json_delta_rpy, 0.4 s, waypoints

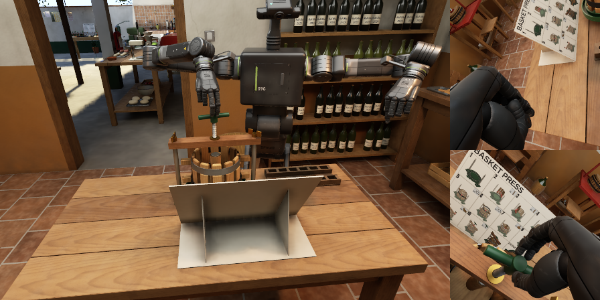R 440 -191 364, 2 2 -100, 94 35 3, 23, tips 14 27 125, 24 65 126, 6 65 126, -10 43 56, -22 42 51. L 408 393 345, 0 0 -100, -77 64 0, 0, tips 21 -44 80, 18 -48 125, 6 -43 74, -10 -40 67, -22 -39 59. Base. Camera 1318 6 664, -88 -16 -45, -17 99 -2

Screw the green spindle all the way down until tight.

{"right": {"position": {"x": -11.1, "y": -2.2, "z": 26.7}, "rotation": {"roll": 2.8, "pitch": -8.0, "yaw": 12.0}, "grip": 0.51, "thumb": {"thumb_x": 1.0, "thumb_y": -12.5, "thumb_z": -0.7}, "index": {"index_x": -0.6, "index_y": 14.4, "index_z": -1.0}, "middle": {"middle_x": 0.0, "middle_y": 13.4, "middle_z": -0.8}, "ring": {"ring_x": 0.1, "ring_y": -2.1, "ring_z": 5.7}, "little": {"little_x": 0.8, "little_y": -2.0, "little_z": 4.9}}, "left": {"position": {"x": 0.1, "y": 0.5, "z": -0.5}, "rotation": {"roll": 0.0, "pitch": 0.0, "yaw": 0.2}, "thumb": {"thumb_x": -0.2, "thumb_y": -0.1, "thumb_z": 0.5}, "index": {"index_x": -0.6, "index_y": -0.3, "index_z": 0.0}, "middle": {"middle_x": -0.2, "middle_y": -0.1, "middle_z": -0.1}, "ring": {"ring_x": 0.0, "ring_y": 0.4, "ring_z": 0.0}, "little": {"little_x": -0.1, "little_y": 0.2, "little_z": 0.5}}, "base": {"forward": 0.0, "left": 0.2, "turn_left": 0.0}}
